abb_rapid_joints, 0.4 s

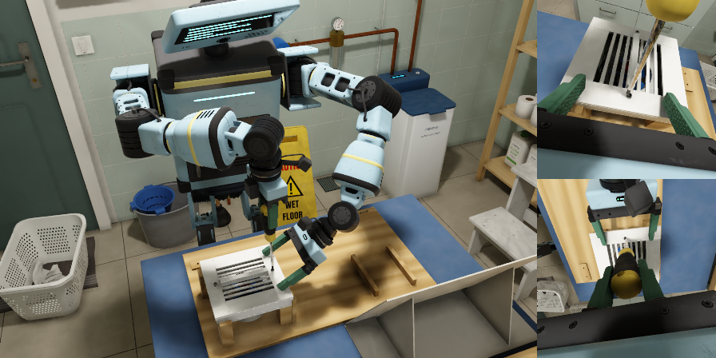R joints 114 1 -88 59 -80 97 -41, 524 22 292, 0 1 -100, 98 19 0, 33. L joints 117 21 -144 84 -147 -34 58, 526 32 131, 6 -85 -53, -100 -7 0, 110. Torso joints 500. Base. Camera 1322 -148 988, -79 17 -59, 24 97 -3
T_ROB_R: MoveAbsJ [113.8,0.7,-88.2,59.2,-80.3,97.3,-41.4], vmax, fine, tool0;
T_ROB_R: g_MoveTo 32.5;
T_ROB_L: MoveAbsJ [116.8,20.8,-143.5,83.5,-147.2,-34.2,57.8], vmax, fine, tool0;
T_ROB_L: g_MoveTo 109.5;
Set_torso [500.4];
Set_base [0.0,0.0,0.0];

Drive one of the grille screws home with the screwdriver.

T_ROB_R: MoveAbsJ [112.5,-0.2,-86.1,57.8,-82.4,98.7,-94.1], vmax, fine, tool0;
T_ROB_R: g_MoveTo 0.0;
T_ROB_L: MoveAbsJ [116.7,20.4,-144.0,83.4,-147.4,-33.9,58.0], vmax, fine, tool0;
Set_base [-0.2,0.2,0.0];
